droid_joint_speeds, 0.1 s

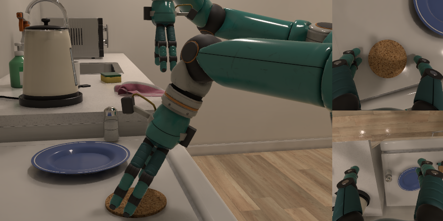R joints 115 64 -53 88 -81 115 144, 535 -207 195, 0 0 -100, 0 100 0, 126, tips 0 -75 146, 12 74 147, -12 74 147. L joints 102 60 -66 97 -110 73 -49, 641 142 28, 44 -11 -89, -34 -94 -6, 119, tips 0 69 146, 12 -67 146, -12 -67 146. Torso joints 382. Camera 695 717 286, -18 -96 -22, -98 18 0

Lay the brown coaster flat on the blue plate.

[0.00, 0.00, 0.00, 0.00, 0.00, 0.00, 0.00, 0.00, 0.000, 0.000, 0.000, 0.000, 0.000, 0.000, 0.000, 0.000, 0.000, -0.01, 0.00, 0.00, 0.00, -0.01, -0.01, 0.00, 0.05, 0.000, 0.000, 0.000, 0.000, 0.000, 0.000, 0.000, 0.000, 0.000, 0.000]
